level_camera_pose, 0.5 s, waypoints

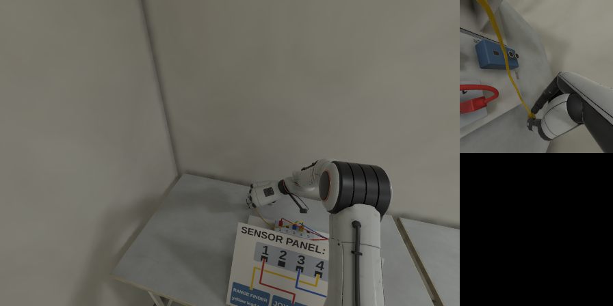R 123 762 620, -21 88 43, -95 -9 -29, 2, tips 21 47 176, 23 79 178, 9 62 95, -14 58 85, -30 58 76. Base. Camera 815, 0 58 81, 100 0 0
R531690405479588543405491471002t500500500i500500500m500500500r500500500l500500500 B500500500

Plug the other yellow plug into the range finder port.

R534683387482598492402481494000t502514496i502486495m500501495r499502495l500501496
